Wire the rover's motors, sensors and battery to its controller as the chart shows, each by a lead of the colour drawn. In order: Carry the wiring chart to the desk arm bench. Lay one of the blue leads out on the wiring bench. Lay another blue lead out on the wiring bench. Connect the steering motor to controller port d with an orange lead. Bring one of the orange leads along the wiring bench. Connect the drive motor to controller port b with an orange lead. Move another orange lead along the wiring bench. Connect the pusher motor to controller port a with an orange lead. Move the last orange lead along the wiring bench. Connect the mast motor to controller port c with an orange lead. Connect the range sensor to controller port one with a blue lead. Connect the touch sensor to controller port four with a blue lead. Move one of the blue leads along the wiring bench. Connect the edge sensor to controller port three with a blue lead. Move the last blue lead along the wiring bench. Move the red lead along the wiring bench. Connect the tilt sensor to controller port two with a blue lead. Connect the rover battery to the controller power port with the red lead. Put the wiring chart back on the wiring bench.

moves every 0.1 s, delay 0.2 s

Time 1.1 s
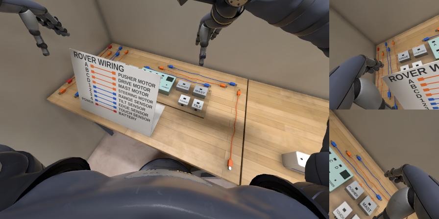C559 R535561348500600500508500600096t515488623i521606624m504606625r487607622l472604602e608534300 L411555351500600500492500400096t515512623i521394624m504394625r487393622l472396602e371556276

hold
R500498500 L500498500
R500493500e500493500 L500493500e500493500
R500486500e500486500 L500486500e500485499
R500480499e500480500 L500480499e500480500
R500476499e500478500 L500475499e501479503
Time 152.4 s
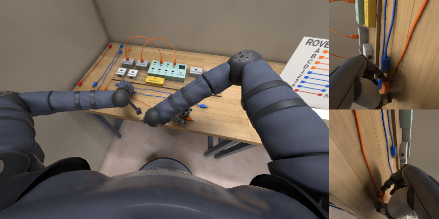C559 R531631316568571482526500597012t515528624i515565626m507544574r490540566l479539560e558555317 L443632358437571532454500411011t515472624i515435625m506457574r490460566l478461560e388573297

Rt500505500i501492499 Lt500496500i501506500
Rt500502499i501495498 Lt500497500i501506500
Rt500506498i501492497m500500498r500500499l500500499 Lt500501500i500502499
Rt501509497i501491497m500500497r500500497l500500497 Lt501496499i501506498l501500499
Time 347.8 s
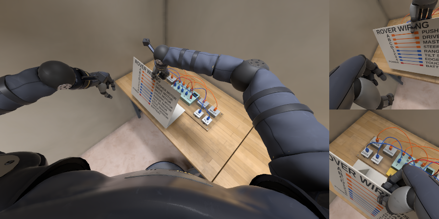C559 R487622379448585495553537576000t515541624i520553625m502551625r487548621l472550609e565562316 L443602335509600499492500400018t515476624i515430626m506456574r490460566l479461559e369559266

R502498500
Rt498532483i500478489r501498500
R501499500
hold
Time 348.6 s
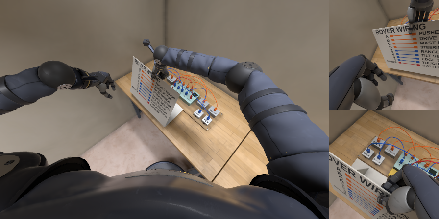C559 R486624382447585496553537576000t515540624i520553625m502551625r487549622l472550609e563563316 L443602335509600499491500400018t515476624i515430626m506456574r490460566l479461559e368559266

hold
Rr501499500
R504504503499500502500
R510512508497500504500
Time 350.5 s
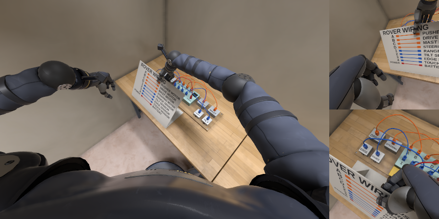C559 R494636389436576488547551572000t515538625i520554626m502551625r488549622l473550609e563573314 L443602335509600499491500400018t515476624i515430626m506456574r490460566l479461559e368559267

Rt500483500i500516501m500513501r500523501l500519500
Rt500487500i501513500m501514501r500518500l500514500
Rt500493501m501510501r500509499l500509500
Ri501502500l500505500
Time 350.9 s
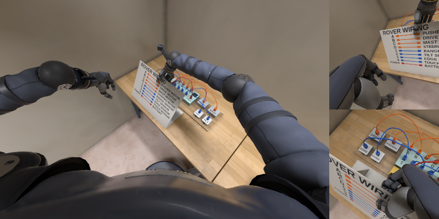C559 R494636389437576488548551572018t515529624i520564625m502561624r487563622l472563610e563573314 L443602335509600499491500400018t515476624i515430626m506456574r490460566l479461559e368559267

Rm501502500
hold
hold
hold
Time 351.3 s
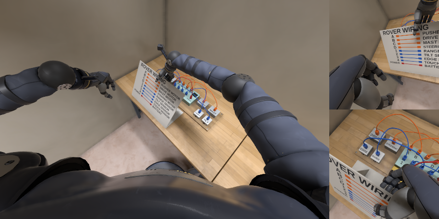C559 R494636389437576488547551572034t515522625i521571625m504571625r487571621l472574610e563573314 L443602335509600499491500400018t515476624i515430626m506456574r490460566l479461559e368559267

R507491501
R515481502e517487502
R522472502
R526467501
R527461498
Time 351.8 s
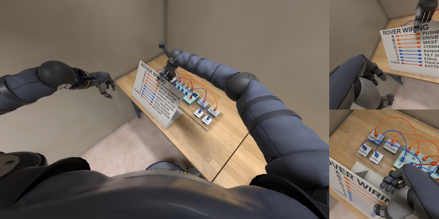C559 R497632389436576488548551572034t515522625i521571625m504571625r487571621l472574610e567570314 L443602335509600499491500400018t515476624i515430626m506456574r490460566l479461559e369559266

R527457495
R529459486e539478493
R530464477
R531470469
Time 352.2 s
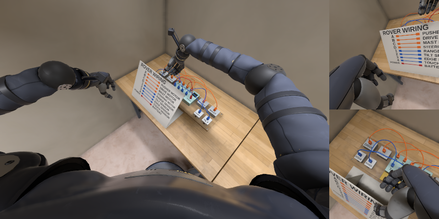C559 R508616389437576489548550572034t515522625i521571625m504571625r487571621l472574610e579563314 L443602335509600499491500400018t515476624i515430626m506456574r490460566l479461559e368559266

R530475465
R528480465
R525484467
R521487471
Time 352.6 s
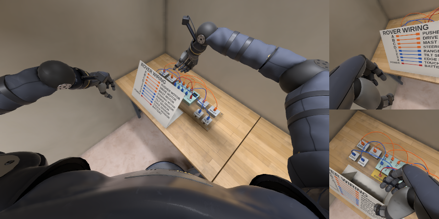C559 R522602377437576489548550572034t515522625i521571625m504571625r487571621l472574610e599555307 L443602335509600499491500400018t515476624i515430626m506456574r490460566l479461559e368559267

R517490477
R510495487
hold
hold
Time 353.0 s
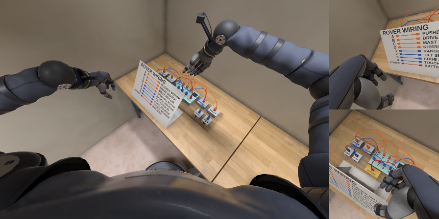C559 R532596363436576489548550572034t515522625i521571625m504571625r487571621l472574610e612553298 L443602335509600499491500400018t515476624i515430626m506456574r490460566l479461559e368559267

R499500501
hold
hold
hold
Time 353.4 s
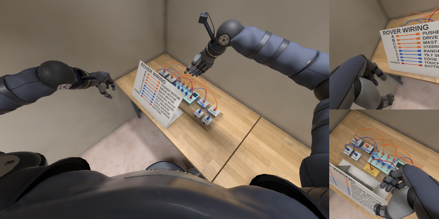C559 R532596363436576488548551572034t515522625i521571625m504571625r487571621l472574610e612553298 L443602335509600499492500400018t515476624i515430626m506456574r490460566l479461559e368559266

R500500499
Re500497500
hold
hold
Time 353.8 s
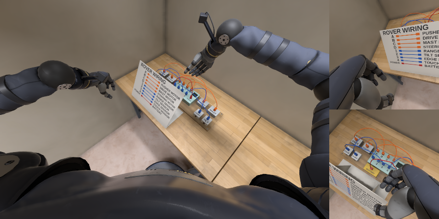C559 R532596363436576488547551572034t515522625i521571625m504571625r487571621l472574610e612553298 L443602335509600499491500400018t515476624i515430626m506456574r490460566l479461559e368559267

hold
hold
hold
hold
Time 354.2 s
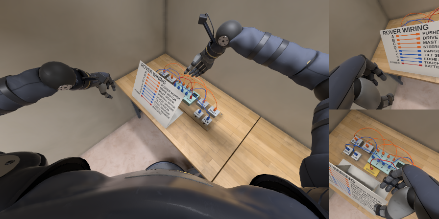C559 R532596363437576488548551572034t515522625i521571625m504571625r487571621l472574610e612553298 L443603335509600499492500400018t515476624i515430626m506456574r490460566l479461559e368559267

hold
hold
hold
hold
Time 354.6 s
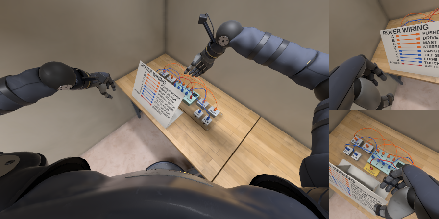C559 R532596363437576488548551572034t515522625i521571625m504571625r487571621l472574610e612553298 L443603335509600499491500400018t515476624i515430626m506456574r490460566l479461559e368559267

hold
